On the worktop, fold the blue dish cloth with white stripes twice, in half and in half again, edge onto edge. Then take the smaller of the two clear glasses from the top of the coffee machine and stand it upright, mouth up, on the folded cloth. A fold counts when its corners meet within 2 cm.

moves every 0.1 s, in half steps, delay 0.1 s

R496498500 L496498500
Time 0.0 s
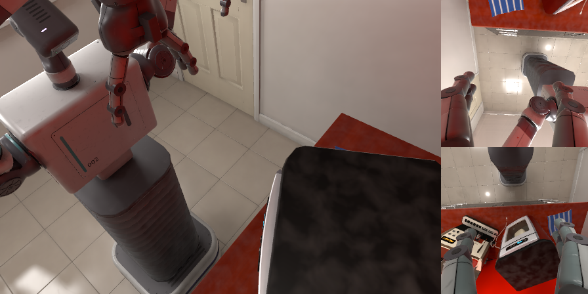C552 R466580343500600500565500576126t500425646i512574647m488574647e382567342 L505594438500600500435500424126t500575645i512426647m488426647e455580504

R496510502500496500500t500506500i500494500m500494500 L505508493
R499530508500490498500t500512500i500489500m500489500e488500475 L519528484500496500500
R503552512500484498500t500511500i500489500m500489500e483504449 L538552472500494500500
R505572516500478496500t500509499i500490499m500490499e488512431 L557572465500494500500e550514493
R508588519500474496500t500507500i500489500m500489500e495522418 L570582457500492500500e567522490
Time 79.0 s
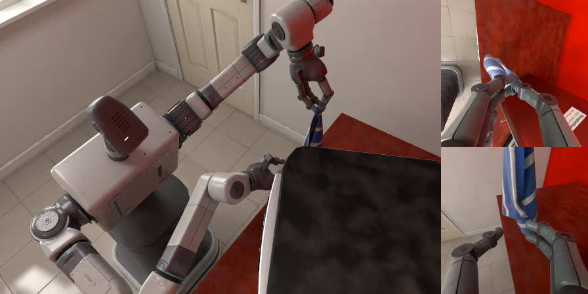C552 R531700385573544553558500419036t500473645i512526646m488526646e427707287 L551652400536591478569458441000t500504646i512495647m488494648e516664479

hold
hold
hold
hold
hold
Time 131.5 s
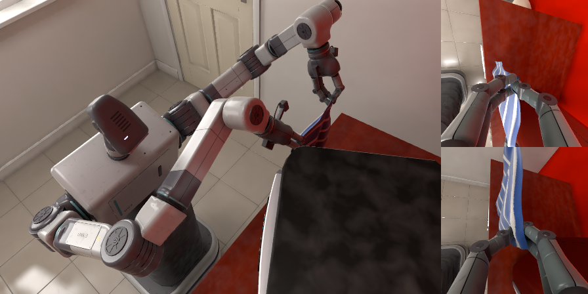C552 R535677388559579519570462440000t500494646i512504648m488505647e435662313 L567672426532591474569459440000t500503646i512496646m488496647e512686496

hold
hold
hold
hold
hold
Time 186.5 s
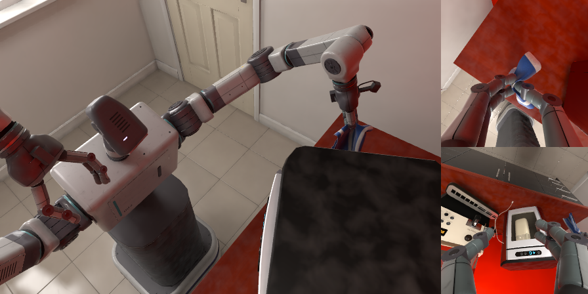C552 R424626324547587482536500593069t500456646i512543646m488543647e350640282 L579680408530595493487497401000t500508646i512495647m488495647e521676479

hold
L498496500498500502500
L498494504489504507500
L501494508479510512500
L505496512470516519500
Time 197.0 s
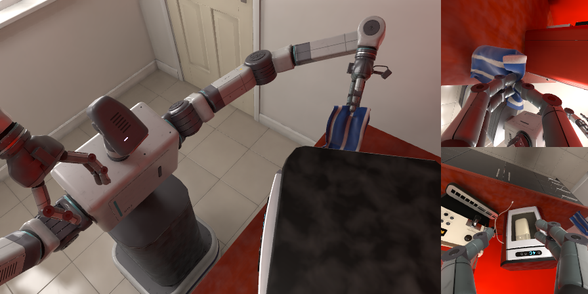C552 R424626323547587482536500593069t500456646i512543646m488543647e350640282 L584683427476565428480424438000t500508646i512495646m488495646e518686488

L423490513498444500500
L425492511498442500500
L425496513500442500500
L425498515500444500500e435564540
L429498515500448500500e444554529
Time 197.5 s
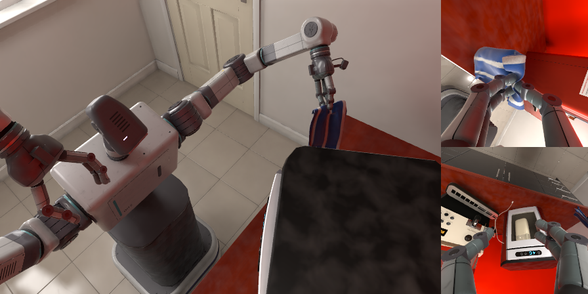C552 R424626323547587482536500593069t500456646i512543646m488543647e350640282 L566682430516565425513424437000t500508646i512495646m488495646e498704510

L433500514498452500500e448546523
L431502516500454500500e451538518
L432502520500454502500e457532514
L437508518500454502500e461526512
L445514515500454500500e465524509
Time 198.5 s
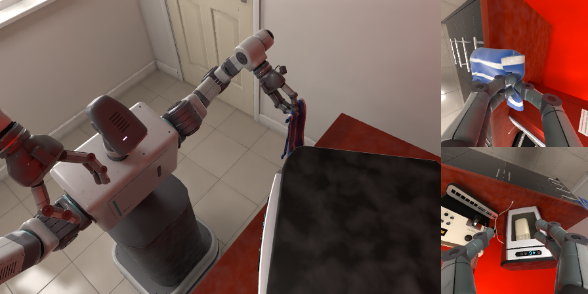C552 R424626324547587482536500593069t500456646i512543646m488543647e350640282 L542693437558564450549423458000t500508646i512496646m488495646e473724518

L521540486
L532526475
L541512466
L545502462e542470498
L547502462e546468494
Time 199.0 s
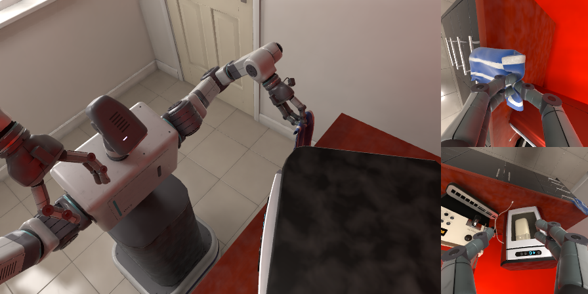C552 R424626324547587482536500593069t500456646i512543646m488543647e350640282 L550701431558565450549424458000t500508646i512496646m488495646e472724519

L545500464e545470492
L545500466e547470488
L543500464
L541498462
L541502464502500500500
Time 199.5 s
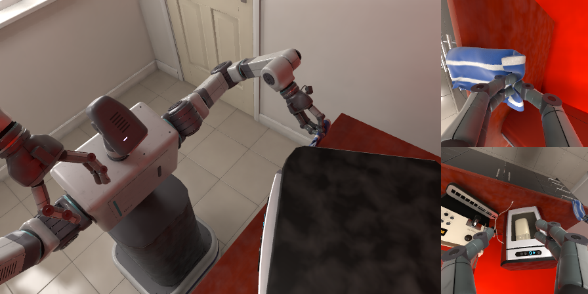C552 R424626324547587482536500593069t500456646i512543646m488543647e350640282 L563702421558565450549424458000t500508646i512496646m488495646e484716516

L545504464
L547506468
L547506470500500502500
L547502468
L543500468502500500500
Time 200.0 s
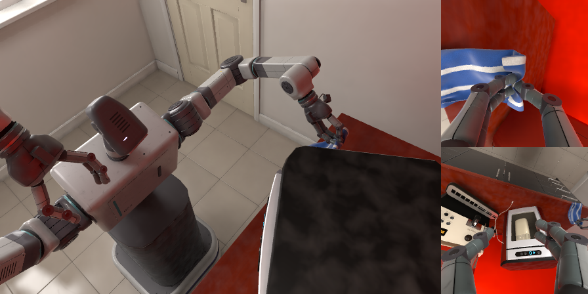C552 R424626324547587482536500593069t500456646i512543646m488543647e350640282 L576705412556566451550425457000t500508646i512496646m488495646e494707512

L543502468502498502500
L541504468504498504500
L537506468509500507500
L532506473511500513500
L532508475513500515500
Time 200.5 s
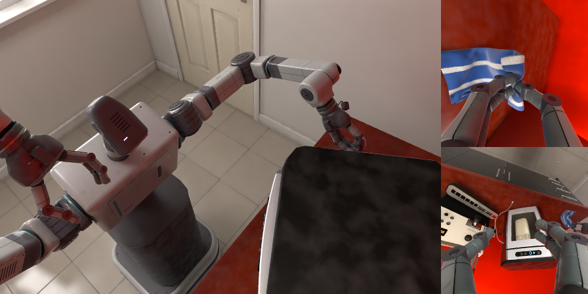C552 R424626324547587482536500593069t500456646i512543646m488543647e350640282 L587707404553571454554430453000t500508646i512496646m488495646e505699505

L530510477513500515500
L517506486
hold
L496494500
hold
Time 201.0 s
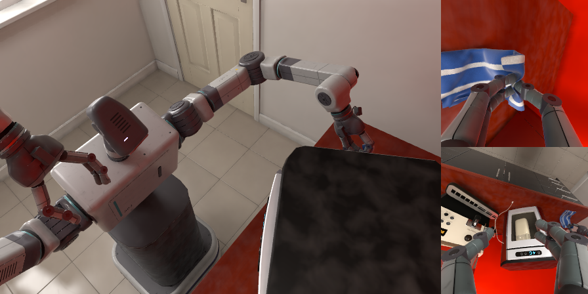C552 R424626323547587482536500593069t500456646i512543646m488543647e350640282 L593709400547579460560438449000t500508646i512496646m488495647e512693496

hold
hold
L500498500
hold
L498496500
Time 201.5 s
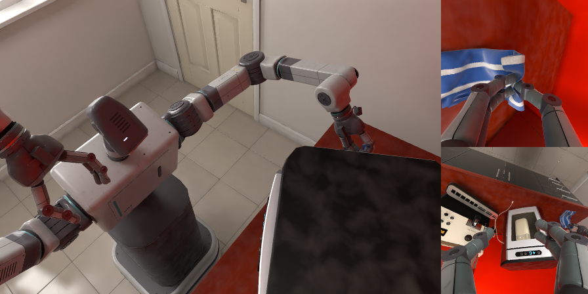C552 R424626323547587482536500593069t500456646i512543646m488543647e350640282 L593709400547579460559438449000t500508646i512496646m488495647e513693496

hold
hold
L499508492509496511500e518480474
L503520488518492520500e532466453
Re500498500 L501524484523490530500e539458438
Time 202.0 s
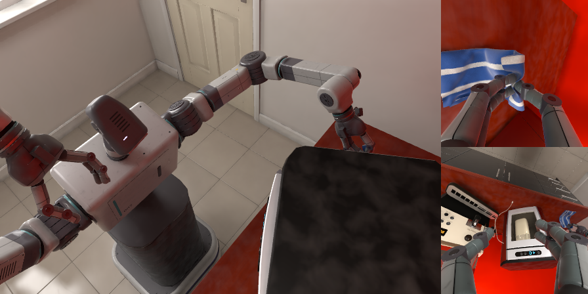C552 R424625324547586482536500593069t500456646i512543646m488543647e350640282 L593711400543582464563443447000t500508646i512496646m488495647e514692495

L495526490527490534500
L488516501530494537500
L477510510532498541500
L469508515530500539500
L467508513530500539500
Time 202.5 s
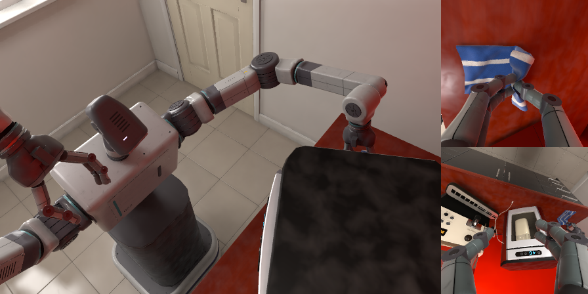C552 R424626323547587482536500593069t500456646i512543646m488543647e349640282 L590717400514598489579482441000t500508646i512495646m488495647e523683479

L471510513530500537500
L475512512527500536500e520484436
L477510512523500530500e515490448
L481506512518500522500e510492459
L487504507511500513500
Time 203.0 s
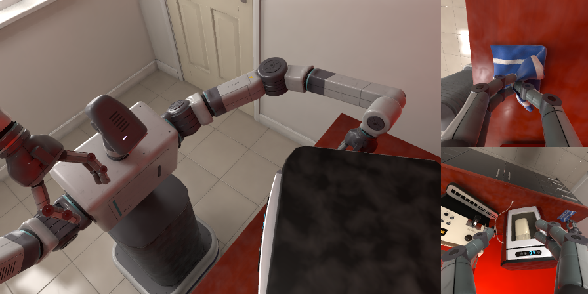C552 R424626323547587482536500593069t500456646i512543646m488543647e349640282 L583721404483598513578521442000t500508646i512495646m488495647e527678465

hold
hold
hold
hold
hold
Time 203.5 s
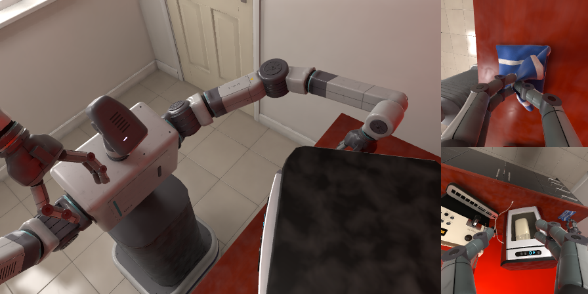C552 R424625324547586482536500593069t500456646i512543646m488543647e349640282 L582721405479597516577526442000t500508646i512495646m488495647e528678462

hold
L490504505
L483510510
L479514512
L481514510
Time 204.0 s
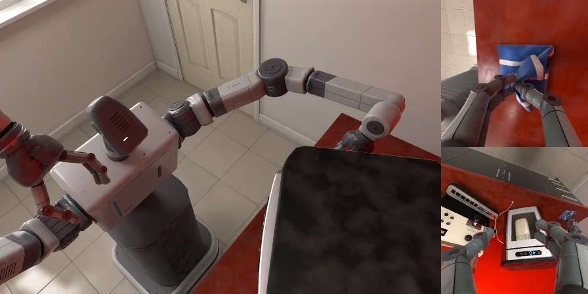C552 R424626324547587482536500593069t500456646i512543646m488543647e349640282 L580723406480597516577526442000t500508646i512495646m488495647e528679464

L483516510
L487514507498500498500
L488514505498500496500
L490514505496500496500
L490516505496500496500
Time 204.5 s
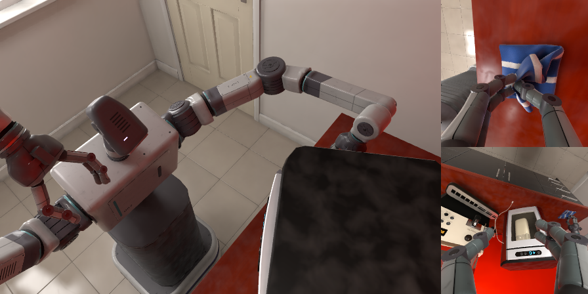C552 R424626324547587482536500593069t500456646i512543646m488543647e349640282 L577728408481597515578524442000t500508646i512495646m488495647e526682470

L494514503498500496500
L494508501
hold
hold
hold
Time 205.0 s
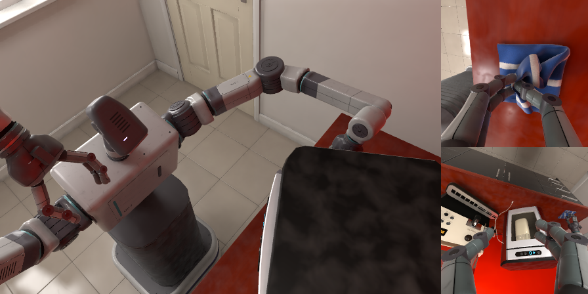C552 R424626324547587482536500593069t500456646i512543646m488543647e349640282 L576731408483598513578521442000t500508646i512495646m488495647e526683473

L498496500498500498500
L494494505498500496500t500479487i500515491m500516491
L489490509495500494500t500498496i500498498m500498498
L487490509495500492500t500518500i500480500m500481500
L487490509495500492500t500524501i500479501m500479500
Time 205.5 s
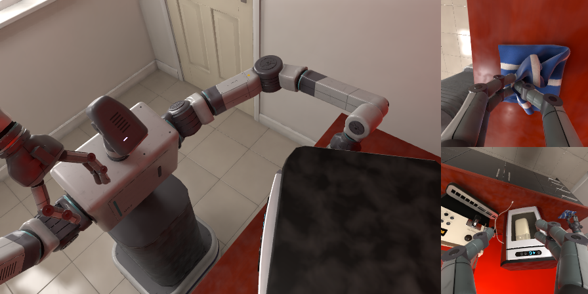C552 R424626324547587482536500593069t500456646i512543646m488543647e349640282 L575730409486598511579518441000t500509644i512493645m488493646e525684475

L489492507t500522502i500478501m500478501
L490490505498500496500t500511500i500488500m500488500
L492478501495500492500t500503500
L494464501491500487500i500498500
L494456501489500485500
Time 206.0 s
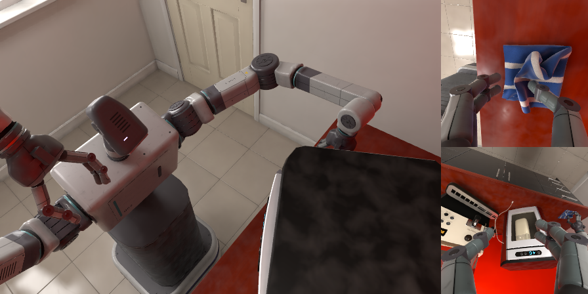C552 R424626323547587482536500593069t500456646i512543646m488543647e349640282 L574727410492599507580510441045t500532646i512470646m488470646e522685480

L492456503486500483500
L490454503484500479500
L488452505482500476500
L488456505484500477500
L491464507486500481500
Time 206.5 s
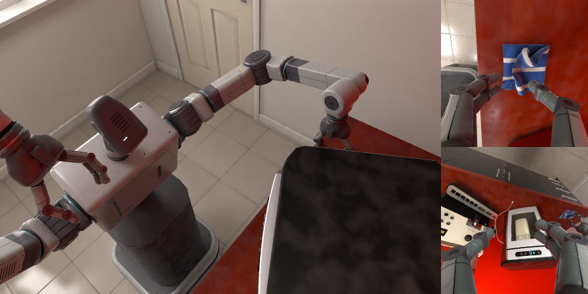C552 R424626324547587482536500593069t500456646i512543646m488543647e349640282 L573716411511599493579487441045t500531646i512469646m488469646e517687489

L494478503
L498490500
L498496500500500500500
hold
L498496500500498500500t500503500i500497500m500497500
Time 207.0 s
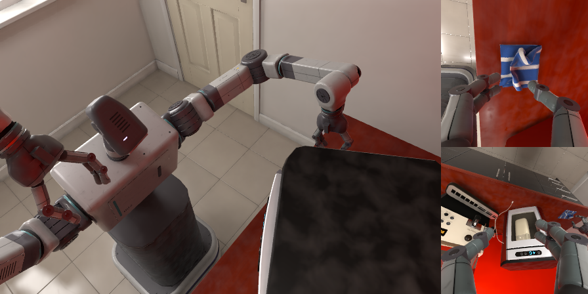C552 R424626323547587482536500593069t500456646i512543646m488543647e349640282 L572713412517598488578480441045t500531646i512469646m488469646e515689493

L506498497501488506500t500508500i500492500m500493500
L514502497503474514500i500493500m500493500
L522506498504460522500
L526508498506452526500e524472454
L530508497507448528500
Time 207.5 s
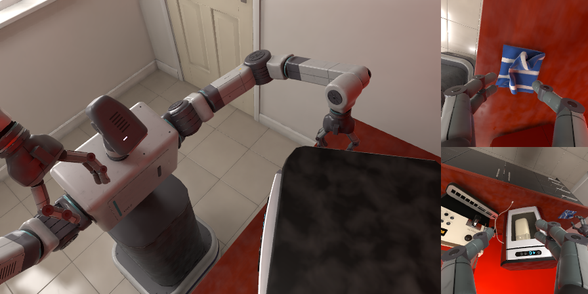C552 R424626324547587482536500593069t500456646i512543646m488543647e349640282 L576714411507599492591491460059t500539646i512463646m488463646e518686489

L530506497507448528500
L528510499507448528500
L526510500507448528500
L520510500504454524500
L512512501504462520500
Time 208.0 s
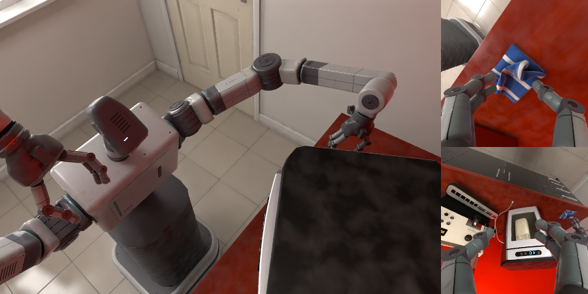C552 R424626324547586482536500593069t500456646i512543646m488543647e350640282 L584718411483598496598517506060t500539646i512462646m488462646e524681475

L508518501503476512500
L504524500
L500528498500498500500
L496530496
L488528497
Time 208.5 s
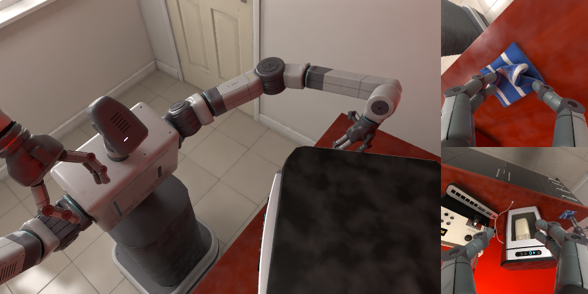C552 R424626324547586482536500593069t500456646i512543646m488543647e350640282 L585724411476597495595524521060t500539646i512462646m488462646e526683471

L484520497
L478510500
L474502500
L472496501
L474496500
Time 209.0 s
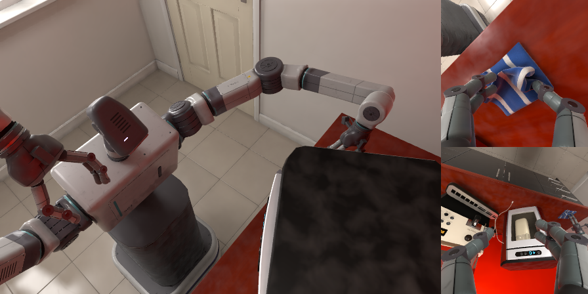C552 R424626324547587482536500593069t500456646i512543646m488543647e350640282 L581729411477597495595524521060t500539646i512462646m488462646e525686475

L474496504
L475496510
L477496516
L480496520
L480494522
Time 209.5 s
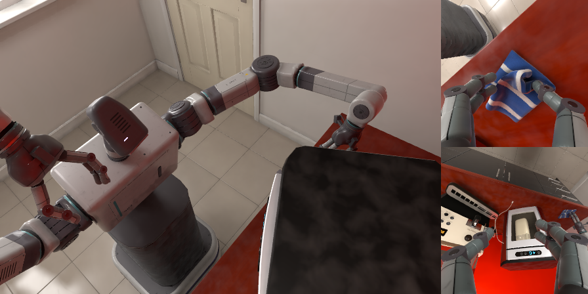C552 R424626324547587482536500593069t500456646i512543646m488543647e350640282 L575729413477597495595524521060t500539646i512462646m488462646e523687481

L480494522
L482496524
L482498524
L482496524
L484496522
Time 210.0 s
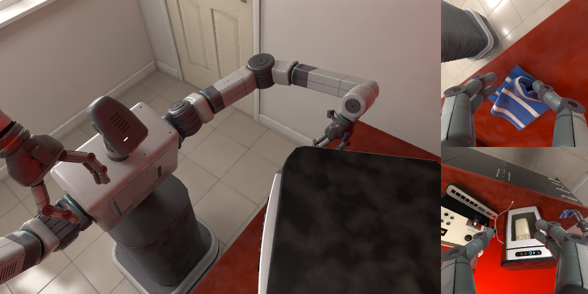C552 R424626324547587482536500593069t500456646i512543646m488543647e350640282 L571729419477597495595524521060t500539646i512462646m488462646e519689487

L489496515
hold
hold
L498496498
L498494498500502500500t500497500i500503500m500503500
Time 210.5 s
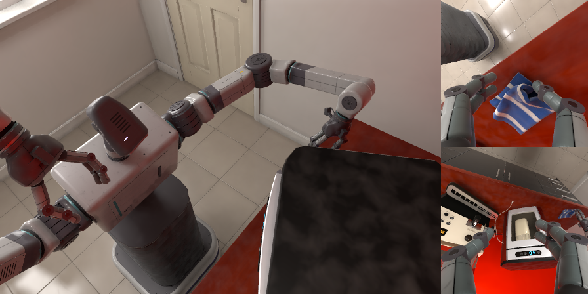C552 R424626324547587482536500593069t500456646i512543646m488543647e350640282 L570729422476597495595524521060t500539646i512462646m488462646e518691490

L498482498501514494500t500492500i500508500m500508500e504488496
L499470494501528486500t500488500i500512500m500512500e503484494
L501470488500540478500t500495500i500504500m500504500e502486496
L503482484500546474500t500492498i500506499m500506499
L504492482497550472500t500497500i500502500m500502500
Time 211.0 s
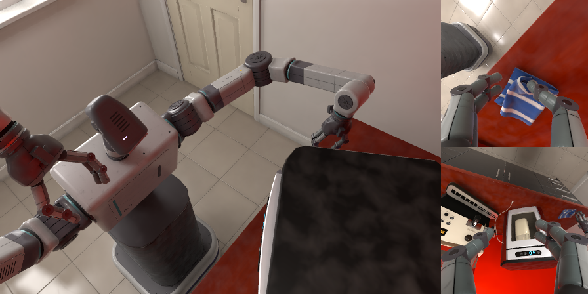C552 R424626324547586482536500593069t500456646i512543646m488543647e349640282 L571724420487599499599513499042t500530646i512471647m488471647e518688489

L504500480495552472500t500496500i500504500m500504500
L503502486496544476500t500495499i500504499m500504499
L501504492496534482500t500485495i500512497m500512497
L499510494497520490500t500499500i500500501m500500501
L499518494t500496500i500504500m500504500
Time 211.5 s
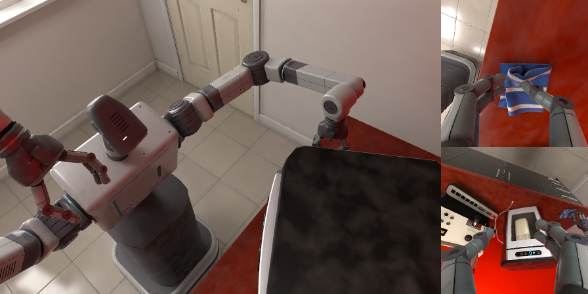C552 R424626324547587482536500593069t500456646i512543646m488543647e349640282 L573726416507600497592492461020t500518643i512480645m488480645e516690492

L498522496t500508503i500496502m500496502
L496524498
L496526500
L496524500500500498500
L496514498i500499500
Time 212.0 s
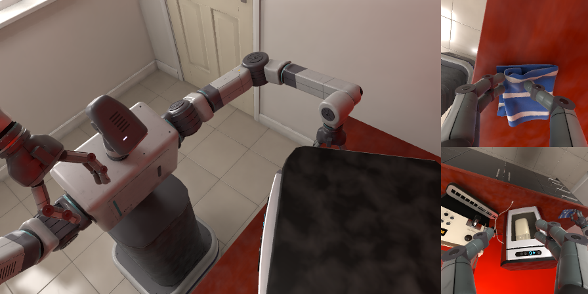C552 R424626324547587482536500593069t500456646i512543646m488543647e349640282 L573733416508600497591492460031t500525646i512477647m488477647e515692493

L498502498
Lm500499500
hold
Lt500502500i500496500m500496500
L504502498t500508500i500489500m500489500
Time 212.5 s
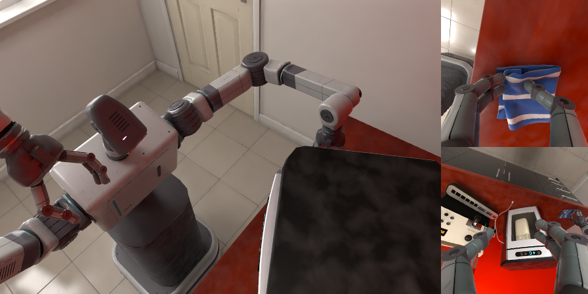C552 R424626324547587482536500593069t500456646i512543646m488543647e349640282 L573734415508600497591491460031t500525646i512477646m488477646e515692493

L510502495500500500500t500513500i500482500m500482500
L512500495502500502500t500513500i500478500m500478500
L510500497502500504500i500480500m500480500
L504502500i500485500m500485500
hold
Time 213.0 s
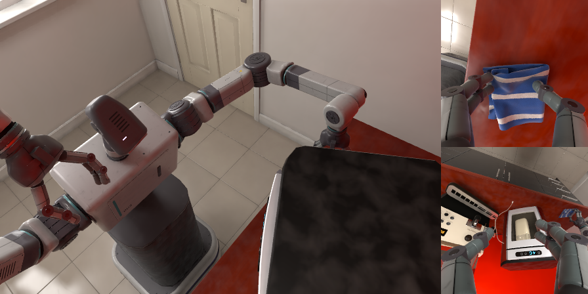C552 R424626323547587482536500593069t500456646i512543646m488543647e349640282 L575733414506600498591494460067t500540646i512455646m488455646e517691491

L498502502500500500500t500499500i500496500m500496500
Lt500494499i500507501m500506501
Lt500487498i500514500m500513500
Lt500482497i500519500m500518500
Lt500487497m500515499
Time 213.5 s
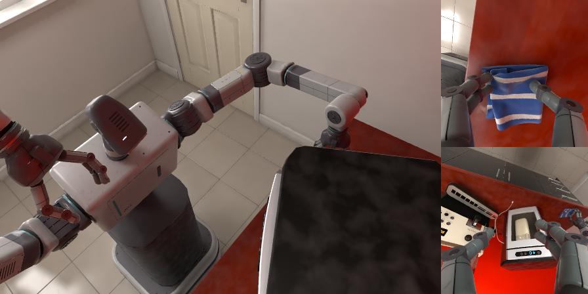C552 R424626324547586482536500593069t500456646i512543646m488543647e349640282 L575733414505600498591495460055t500531644i512459646m488459646e517691490

L498500500t500513502i500498501m500499501
Li500492501m500492501
Lt500515502i500490501m500490501
Li500491501m500492501
Lm500494501
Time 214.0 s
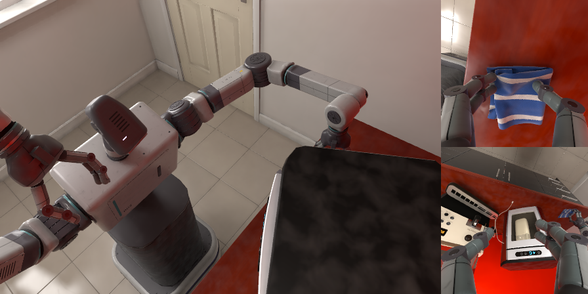C552 R424626324547587482536500593069t500456646i512543646m488543647e349640282 L576733414505600498591494460061t500540646i512462646m488461646e517691490

Li500494501m500495501
hold
Li500497500
hold
L496490502m500498500
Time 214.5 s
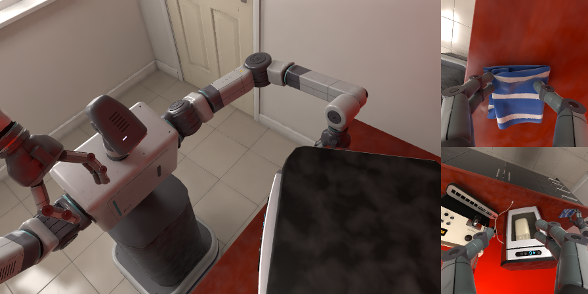C552 R424626324547587482536500593069t500456646i512543646m488543647e349640282 L576733414505600498591494460066t500541646i512458647m488458647e517691490

L494474503498500500500i500499500
L491470507488500505500i500501500m500500499
L487478511477500514500i500503500m500503500
L489488509479500514500i500503500m500503500
hold
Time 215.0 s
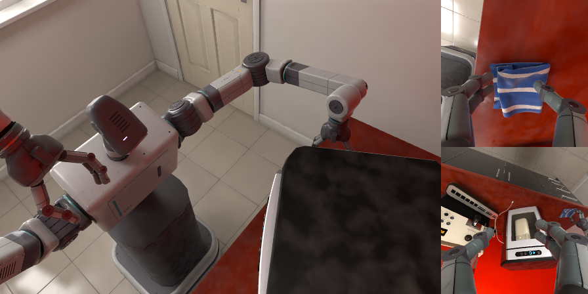C552 R424626324547586482536500593069t500456646i512543646m488543647e349640282 L574729416499599488592496460066t500541646i512458647m488458647e515691493

L498496498498500500500
Li500501500
Lt500499500m500501500
L494496503492500505500t500495500i500507500m500507500
L491498507483500512500i500510500m500505500
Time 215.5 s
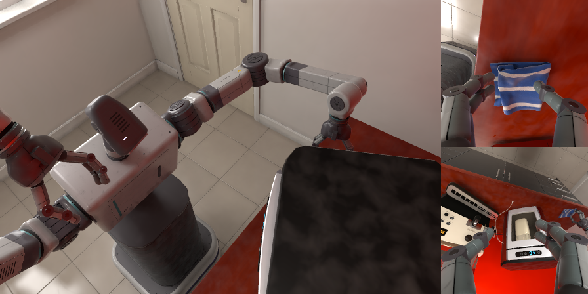C552 R424626323547587482536500593069t500456646i512543646m488543647e349640282 L574729416497599485592496460064t500541646i512460647m488460647e515692494

L493506507483500512500t500495500i500505500m500505500
L494512503t500495500i500505500m500505500
L494516499t500499500i500501500m500501500
L494516499t500492499i500507499m500506499
L496512500t500497500i500502500m500503500
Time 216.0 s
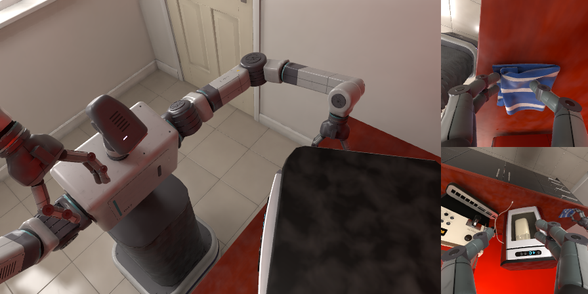C552 R424626324547587482536500593069t500456646i512543646m488543647e349640282 L572732416491597476592499460050t500534646i512468647m488467647e513694496

Lt500494499i500505499m500505499
Lt500494499i500505499m500505499
Lt500496500i500504500
Lt500499500m500502500
Lt500499500i500502500m500502500
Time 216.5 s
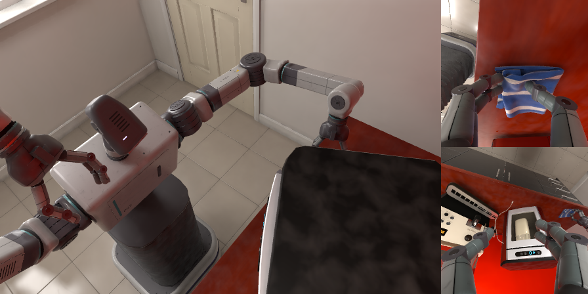C552 R424626324547587482536500593069t500456646i512543646m488543647e349640282 L572733416491597476592499460035t500526645i512474646m488474646e513695496

L500498498t500499500i500501501m500501501
L506500495t500507501i500493501m500493501
L510500495t500519501i500482501m500482501
L512500495t500523500i500477500m500478500
L512500495t500517500i500478501m500483500
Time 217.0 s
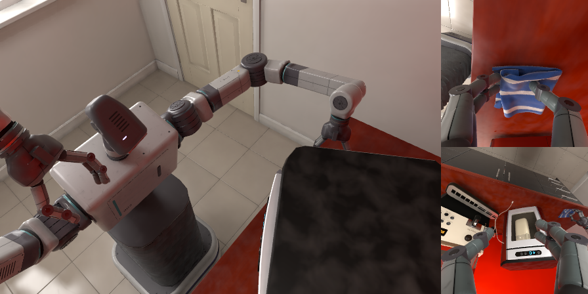C552 R424626324547586482536500593069t500456646i512543646m488543647e349640282 L574733416491597476592499460055t500538646i512467646m488463647e514694495

L512500495500500500500i500481500
L510500495i500486500
Lt500502500i500489499
hold
Li500497500
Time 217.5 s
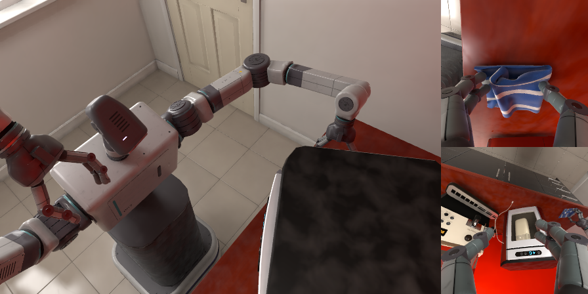C552 R424626324547587482536500593069t500456646i512543646m488543647e349640282 L577733414490597477592500460085t500550646i512444646m488451647e516693493

Li500501500
Lt500499500i500498501
L498494500t500494500i500505501m500503500
L498474500t500484499i500514501m500511500
L496456500500500500500t500475497i500522501m500519499e507484493
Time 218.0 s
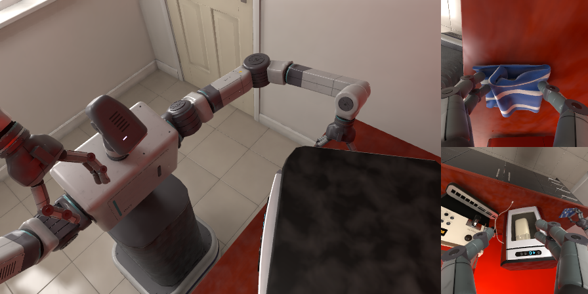C552 R424626324547587482536500593069t500456646i512543646m488543647e349640282 L577733415490597477592500460081t500547646i512445647m488452647e516693493

L493448493502500502500t500475495i500522499m500520498e511480485
L490454481508500503500t500478494i500522497m500521496e519476470
L488474459521498508500t500519502i500493499m500489500e535468443
L485486441531498513500t500527505i500485501m500481502e545458418
L482494437535496515500t500524503e545458403
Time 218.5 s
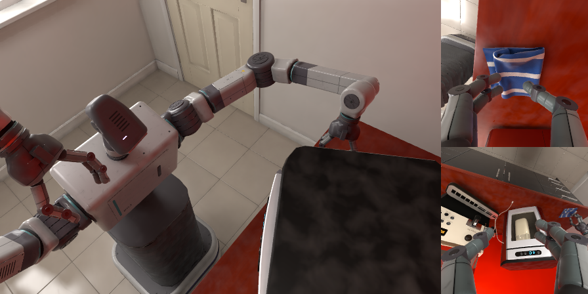C552 R424625324547586482536500593069t500456646i512543646m488543647e349640282 L575723409486598486592507461047t500531644i512466646m488468646e519688486

L480496440535496515500m500491500e541464400
L484502457525498510500e525478425
L490510475515498507500
L497516490506498503500
L500522498502500500500
